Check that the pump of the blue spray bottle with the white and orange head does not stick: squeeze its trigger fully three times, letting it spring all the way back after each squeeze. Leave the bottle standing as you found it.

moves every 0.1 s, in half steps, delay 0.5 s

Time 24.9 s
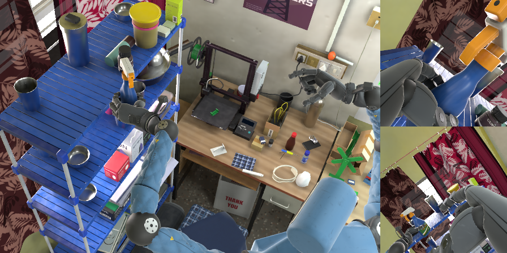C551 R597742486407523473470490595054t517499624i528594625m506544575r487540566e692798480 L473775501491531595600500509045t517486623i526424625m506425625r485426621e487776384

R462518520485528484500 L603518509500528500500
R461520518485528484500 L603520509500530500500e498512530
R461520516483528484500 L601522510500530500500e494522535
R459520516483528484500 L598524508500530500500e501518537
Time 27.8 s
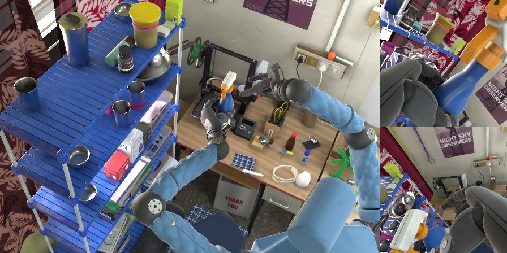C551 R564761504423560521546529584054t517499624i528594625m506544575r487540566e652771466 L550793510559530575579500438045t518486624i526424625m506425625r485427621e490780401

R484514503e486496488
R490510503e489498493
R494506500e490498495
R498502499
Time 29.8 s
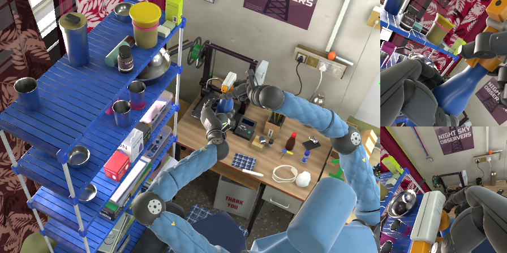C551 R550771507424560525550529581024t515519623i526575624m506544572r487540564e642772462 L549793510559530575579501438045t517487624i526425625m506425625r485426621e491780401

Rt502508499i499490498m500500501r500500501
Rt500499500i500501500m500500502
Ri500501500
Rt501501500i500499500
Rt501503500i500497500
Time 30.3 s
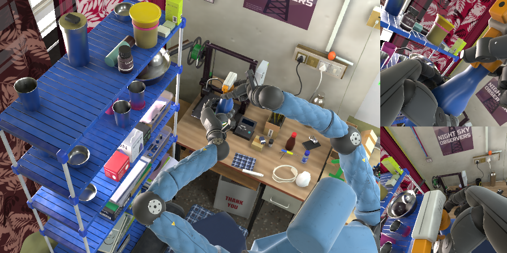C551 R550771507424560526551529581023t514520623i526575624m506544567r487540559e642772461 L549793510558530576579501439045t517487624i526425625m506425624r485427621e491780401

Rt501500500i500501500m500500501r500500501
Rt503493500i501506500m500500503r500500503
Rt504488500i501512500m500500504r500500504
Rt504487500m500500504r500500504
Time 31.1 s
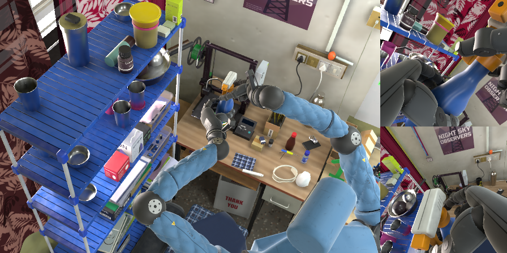C551 R550770507424560525550529582045t516505623i527589625m506544572r487540564e642772462 L549793510559530575579500438045t518487624i526425625m506425624r485427621e491780401

Rt500504500i500497500
Rt500508500i499492500
Rt500513500i499488500
Rt500513500i499488500
Rt500499500i499488500
Rt501506500i500493499
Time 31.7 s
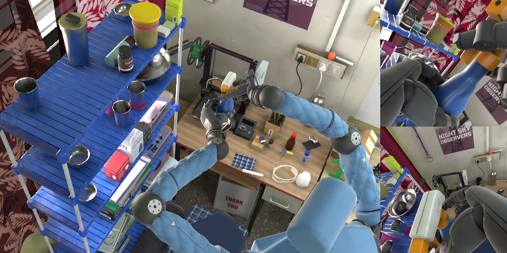C551 R550770507424560525550529582050t517501623i528591625m506544575r487540567e642772462 L549793510559530575579500438045t518487624i526425625m506425624r485427621e491780401

Rt502523498i499481497m500500497r500500497
Rt504539493i498470492
Rt504539491i497466490m500500497r500500497
Rt505535490i497463487m500500497r500500497
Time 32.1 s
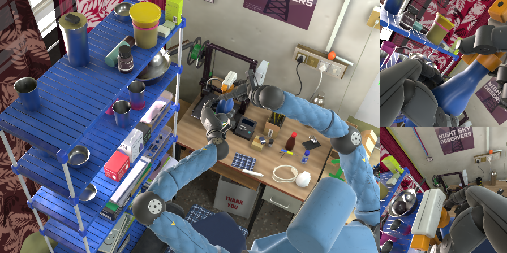C551 R550770507424560525550529582038t516508623i527581625m506544575r487540567e642772462 L549793510559530575579500438045t518487624i526425625m506425624r485427621e491780401

Rt505532490i497462486m500500497r500500497
Rm500500497r500500497
Rm500500497r500500497 Lt504462490r500505499
Rt506522494i498471491
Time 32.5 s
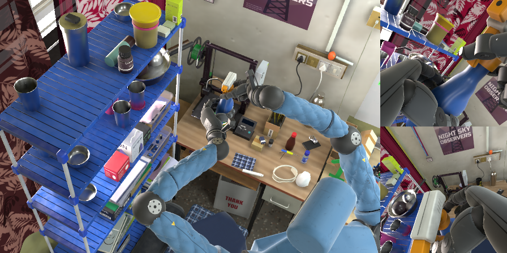C551 R550771507424560525550529581023t515520623i526576625m506544572r487540564e642772462 L549793510559530575579500438045t517487624i526425625m506425624r485427621e491780401

Rt502507499i499490499m500500501r500500501
Rt500499500i500501500m500500502
Rt500499500i500501500
Rt501500500i500499500
Rt502503500i500497500
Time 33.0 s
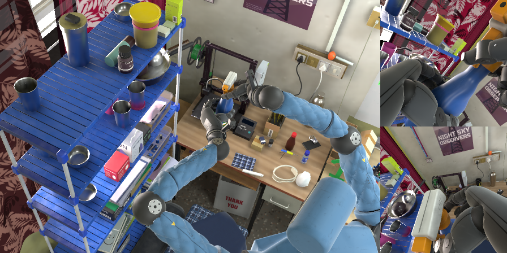C551 R550771507424560526551529581020t513523622i526576625m506544567r487540559e642772461 L549793510558530576579501439045t517487624i526425625m506425624r485427621e491780401

Rt502499500i500500499m500500501r500500501
Rt504492500i501506500m500500503r500500503
Rt505486500i501511500m500500504r500500504
Rt505486500m500500504r500500504
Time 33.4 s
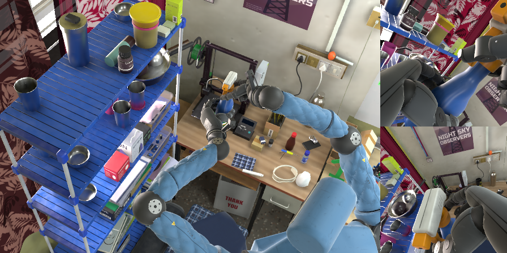C551 R550770507424560525550529582032t512515623i527583625m506544569r487540561e642772461 L549793510558531575579500439045t517487624i526425625m506425624r485427621e491780401

Rt503493500i500502500r500500503
Rt500500501i500498500
Rt499503500m500500501
hold
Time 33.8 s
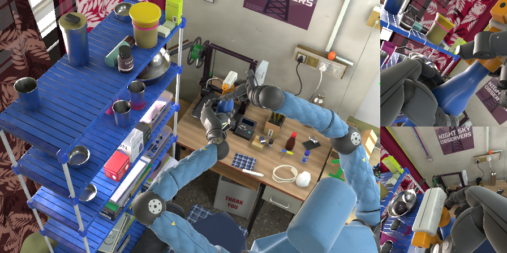C551 R550770507424560525550529582040t514508623i527587625m506544571r487540563e642772462 L549793510559531575579500438045t517487624i526425625m506425624r485427621e491780401

Ri500497500
Rt500506500i499491500
Rt500512500i499487500
Rt500513500i499488500
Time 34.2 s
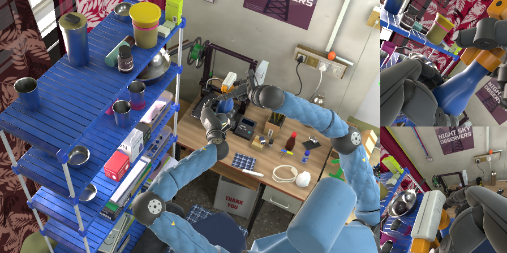C551 R550770507424560525550529582050t517501623i528592625m506544575r487540566e642772462 L549793510559530575579500438045t517487624i526425625m506425624r485427621e491780401

Rt500499500i499488500
Rt501506500i500493499
Rt502523498i499481496m500500497r500500498
Rt503539493i497470491r500500497
Rt504539492i497466490m500500497
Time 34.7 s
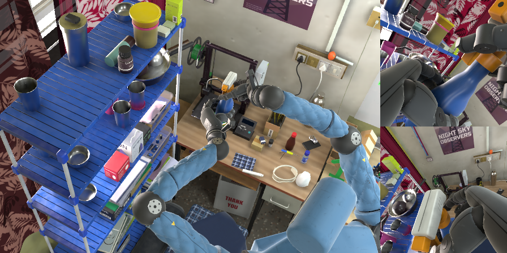C551 R550770507424560525550529582038t517508623i527581625m506544575r487540566e642772462 L549793510559530575579500438045t517487624i526425625m506425624r485427621e491780401

Rt505535490i497463487m500500497r500500497
Ri497462486m500500497r500500497
Rm500500497r500500497
Rm500500497r500500497
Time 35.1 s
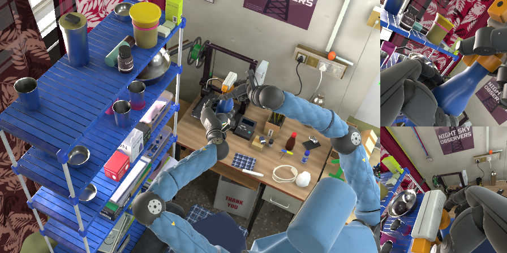C551 R550771507424560525550529582027t516517623i526576624m506544572r487540565e642772462 L549793510559530575579500438045t516487624i526425625m506425624r485426621e490780401

Rt505524494i498471491
Rt502508499i499490499m500500501r500500501
Rt500499500i500501500m500500502
Rt500499500
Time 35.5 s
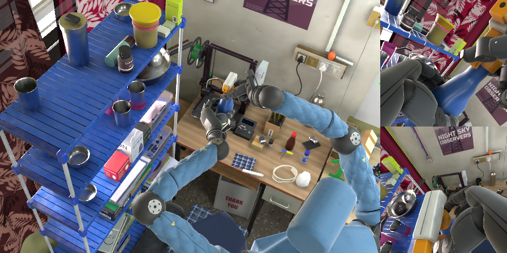C551 R550771507424560526550529581023t514520623i526576624m506544568r487540561e642772461 L549793510558530575579501439045t516487624i526425625m506425624r485426621e491780401

Rt500501500i500499500
Rt501503500i500497500
Rt501500500i500501500m500500501r500500501
Rt503494500i501507500m500500503r500500503
Rt503487500i501514500m500500504r500500504
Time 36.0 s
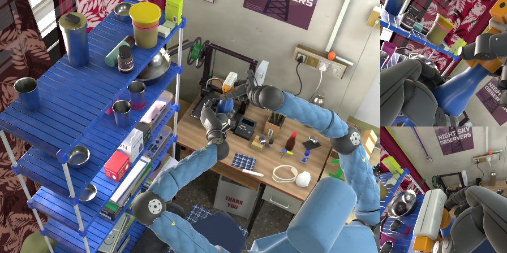C551 R550770507424560525550529582033t514513623i527582625m506544569r487540561e642772461 L549793510558530575579500439045t517487624i526425625m506425624r485426621e491780401

Rt504484500i501513500m500500504r500500504
Ri500505500
Rt500498500 Lt506462490m500511497r499505499
R507496496t499498500i500503500m500500501r500500501
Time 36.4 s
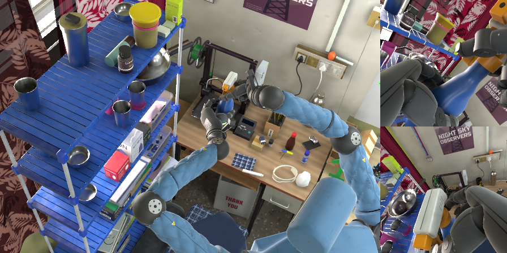C551 R550770507424560525550529582039t514509623i527585625m506544570r487540562e642772461 L549793510559530575579500438045t517487624i526425625m506425624r485426621e491780401

R515490494t499494499i501509499e509492495
R526480490t500492498e519482492
R540470486i500505499e528480496
R551464483
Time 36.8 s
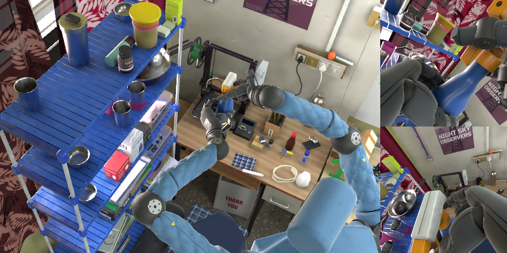C551 R550770507424560525550529582059t518494623i528596625m506544574r487540566e642772462 L549793510559530575579500438045t517487624i526425625m506425624r485426621e491780401

R560454478t500499500
R568448476 L501496498
R572444474 L490492495500496500500
R570446475 L475486493500490500500
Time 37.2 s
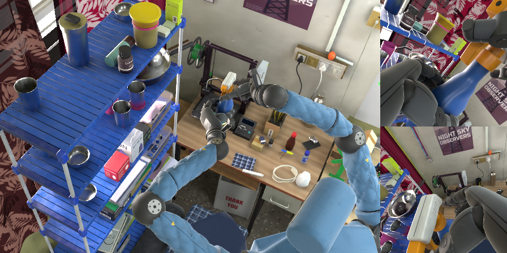C551 R554767506424560525550529582070t517488622i529605624m506544575r487540567e647768461 L549793510559530575579500438045t517487624i526425625m506425624r485427621e491780401

R556456477 L458480492500486500500
R541468484 L443476490500482500500
R522482491 L425472487500478500500
L412470486500474500500
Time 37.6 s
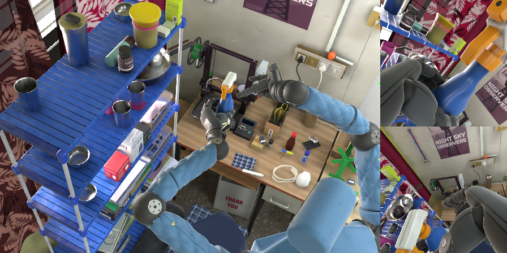C551 R568756501424560525550529582071t517487622i529604624m506544575r487540567e657763459 L548793510558530576579500439045t517487624i526425625m506425624r485427621e490780401

L408468486500472500500
L408470486500472500500
L410470485500472500500
L412470485498472501500
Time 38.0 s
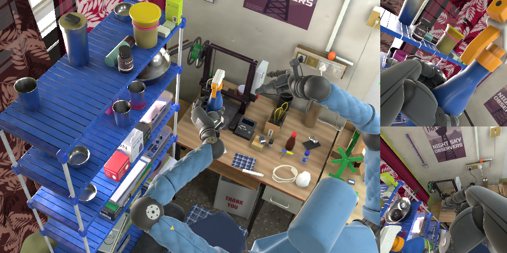C551 R577749498424560525550530582071t517487622i529604624m506544575r487540567e663761458 L535789509547530583587500451045t517487624i526425625m506425624r485427621e488780395

L412472485498472501500e495504491
L412474485501472502500
L411476487501470502500
L408474486500470500500
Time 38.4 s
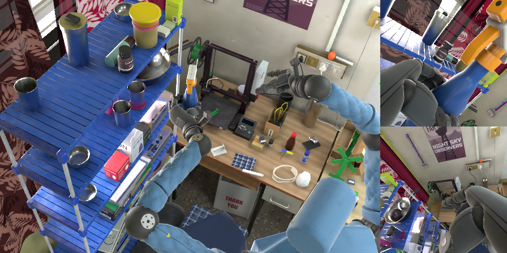C551 R577749498424560525550530582071t517487622i529604624m506544575r487540567e663761458 L512783507528530591595500470045t517487624i526425625m506425624r485427621e486780389

L410476485500472500500
L409478483502472499500
L412480485502472499500
L412482485501472502500
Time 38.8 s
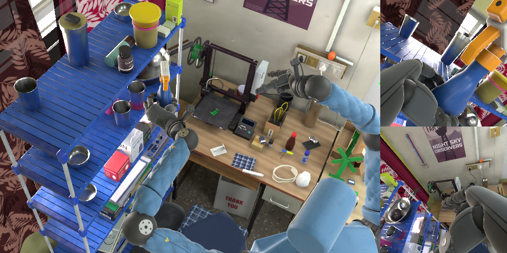C551 R577749498424560525550530582071t517487622i529604624m506544575r487540567e663761458 L491779504508531595600500492045t517487624i526425625m506425624r485427621e485780386

L410484485499472502500
L409486483500472500500
L409488483500470500500e504506528
R505498496 L409490483500470500500
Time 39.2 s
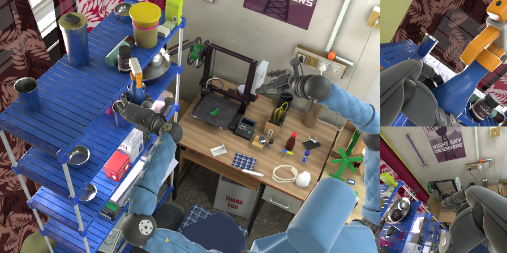C551 R577749498424560525550529582071t517487622i529604624m506544575r487540567e663761458 L468775501488531594599499513045t517487624i526425625m506425624r485427621e485780386

L409496483500472500500
L414500484501472502500
L423506486501474502500
L435510486501478502500
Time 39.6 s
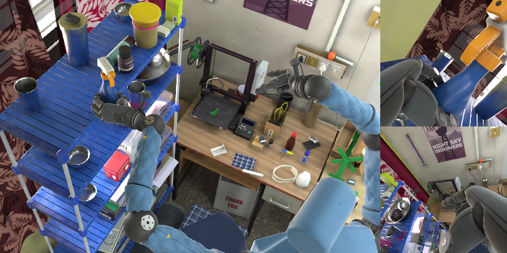C551 R577749498424560525550529582071t517487622i529604624m506544575r487540567e663761458 L446773498467532589594500535045t517487624i526425625m506425624r485427621e486780390

L452518487501482502500
L468522491502486499500
L486522494502490499500
L499518496501492502500
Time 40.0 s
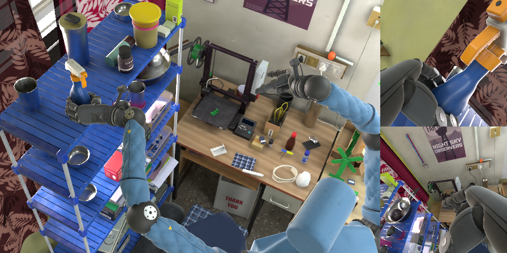C551 R577749498424560525550529582071t517487622i529604624m506544575r487540567e663761458 L424774495449532580585500553045t517487624i526425625m506425624r485427621e488782397

L505508496
L507500496500498500500
hold
hold
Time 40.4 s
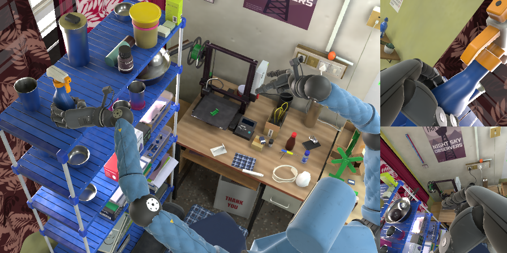C551 R577749498424560525550529582071t517487622i529604624m506544575r487540567e663761458 L415780493441531574578500563045t517487624i526425625m506425624r485427621e488785402

hold
hold
hold
R504498499
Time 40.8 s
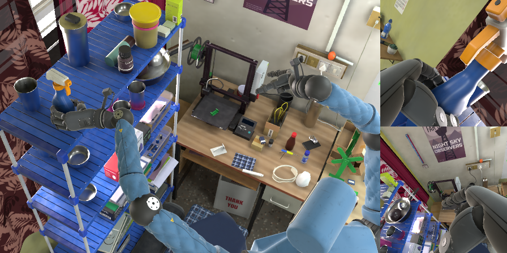C551 R577749498424560525550530582071t517487622i529604624m506544575r487540567e663760458 L415781493439531573577501564045t518487624i526425625m506425624r485427621e488785403

hold
hold
Lt503462490r499504499
hold
L505494496500500500500
hold
R505498496
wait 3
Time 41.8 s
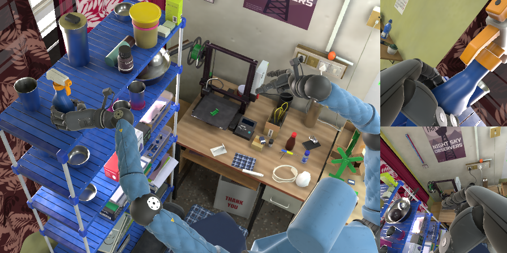C551 R577749498424560525550530582071t517487622i529604624m506544575r487540567e663761458 L415781493439531573577501564045t517487624i526425625m506425624r485427621e489785403

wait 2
L505496496t503473495i499516496m500508498r499503499
Lt501492499i500505499m500502499r500501500
Lt500501500i500499500m500499500r500499500
Lt500501500i500499500m500499500r500498500
Lt500501500i500498500m500498500r500498500
Lt500501500i500498500m500497500r500497500
Lt500504500i501494500m500494500r499493500
Lt500508500i501489500m500489500r499488500
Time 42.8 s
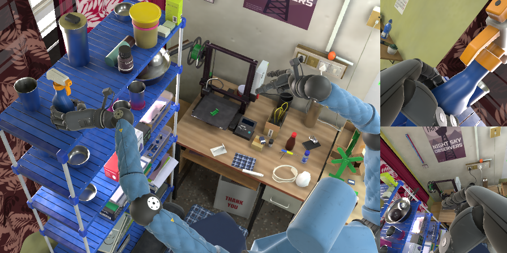C551 R577750498424560525550529582071t517487622i529604624m506544575r487540567e663761458 L415781493439531573577501564049t517489624i526424625m506424625r485426621e488785403

Lt500508500i501489500m500489500r499487500
Lt500505500m500492500
Lt500501500
hold
L507496496t500503500i500496500m500496500r500496500
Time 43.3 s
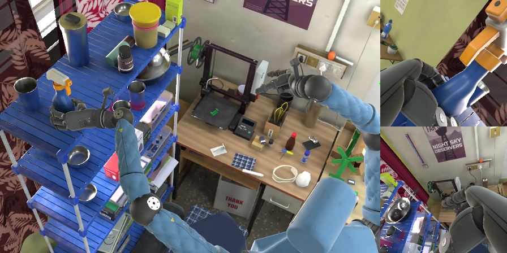C551 R577749498424560525550529582071t517487622i529604624m506544575r487540567e663761458 L415781493439531573577501564061t517494624i527416625m506417625r484418621e489785403

L513492488t500508500i501491500m500491500r499491500
L520486475t500513499i501487500m500486500r499490500
L530474466t500511498i501489499m500488500r499489500
L539462455r499492500
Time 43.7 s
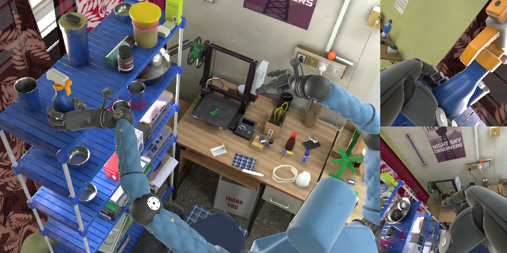C551 R577750498424560525550530582071t517487622i529604624m506544575r487540567e663761458 L415781493439531573577501564072t517498624i528410625m506409625r483409621e489785403

L549450448
L554442444499500498500
L554436444
L552436451
